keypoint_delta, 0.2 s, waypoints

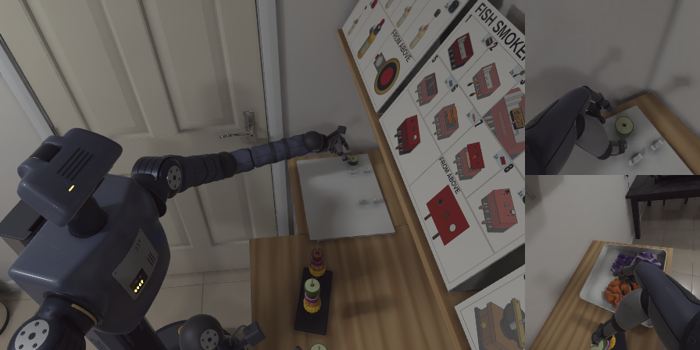R 12 790 231, 69 64 33, 18 28 -94, 96, tips 15 -12 123, 21 106 124, 4 106 125, -13 107 122, -28 104 102. L 233 1056 1114, 59 80 -7, -12 0 -99, 34, tips 15 -13 124, 15 -81 125, 6 -43 74, -10 -40 66, -22 -39 60. Base. Camera 1967, -6 72 70, 100 8 0

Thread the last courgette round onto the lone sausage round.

R500500499 L510513501499501495501500504t500500500i500500500m500500500r500500500l500500500 B500500500
